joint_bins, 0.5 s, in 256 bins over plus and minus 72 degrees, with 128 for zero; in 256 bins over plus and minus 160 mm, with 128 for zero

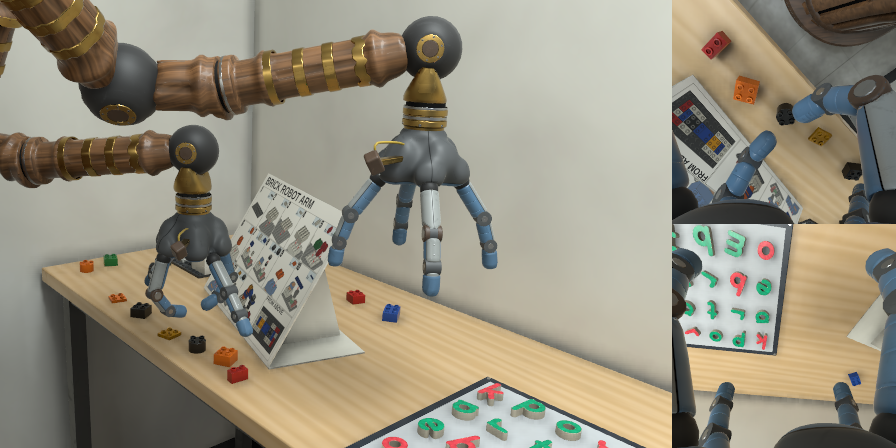R joints -73 50 77 95 -50 -103 -103, 630 26 269, 0 0 -100, 0 100 0, 195, tips 0 -110 179, 109 0 179, 0 109 179, -109 0 179. L joints -20 -32 11 129 6 -98 51, 301 240 92, 0 0 -100, -77 -64 0, 32, tips 0 26 163, 146 0 157, 0 -26 163, -146 0 158. Torso joints 584. Base. Camera 430 -851 540, 10 96 -25, 99 -9 5

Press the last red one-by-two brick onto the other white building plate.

127 128 128 129 128 128 128 255 128 128 128 128 128 128 128 128 128 128 128 128 125 144 116 112 121 129 139 42 128 128 128 128 128 128 128 128 128 128 128 128 128 128 128 128
